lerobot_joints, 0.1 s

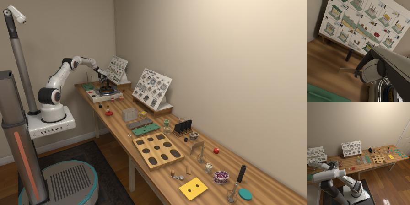R joints -50 56 49 -47 57 56, 666 610 90, 1 17 -98, 100 -5 0, 0, tips 21 57 176, 23 75 178, 9 64 89, -15 61 80, -31 59 72. Torso joints 530. Base. Camera -1 -1356 748, 54 73 -41, 82 -57 5
{"j1.pos": -49.6, "j2.pos": 56.0, "j3.pos": 48.8, "j4.pos": -46.7, "j5.pos": 56.6, "j6.pos": 56.4, "grip.pos": 0, "thumb_x.pos": 21.4, "thumb_y.pos": 57.2, "thumb_z.pos": 176.1, "index_x.pos": 23.3, "index_y.pos": 75.5, "index_z.pos": 177.9, "middle_x.pos": 9.4, "middle_y.pos": 63.8, "middle_z.pos": 89.1, "ring_x.pos": -14.7, "ring_y.pos": 61.2, "ring_z.pos": 79.6, "little_x.pos": -31.1, "little_y.pos": 59.1, "little_z.pos": 72.5, "t1.pos": 530.0, "forward.pos": 0.0, "left.pos": 0.0, "turn_left.pos": 0.0}

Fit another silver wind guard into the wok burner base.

{"j1.pos": -49.6, "j2.pos": 55.2, "j3.pos": 48.2, "j4.pos": -46.5, "j5.pos": 58.0, "j6.pos": 55.1, "grip.pos": 0, "thumb_x.pos": 23.4, "thumb_y.pos": 73.2, "thumb_z.pos": 171.0, "index_x.pos": 26.2, "index_y.pos": 59.2, "index_z.pos": 171.4, "middle_x.pos": 9.3, "middle_y.pos": 64.0, "middle_z.pos": 89.7, "ring_x.pos": -15.0, "ring_y.pos": 61.7, "ring_z.pos": 79.1, "little_x.pos": -30.1, "little_y.pos": 58.3, "little_z.pos": 72.5, "t1.pos": 530.2, "forward.pos": 0.0, "left.pos": 0.0, "turn_left.pos": 0.0}
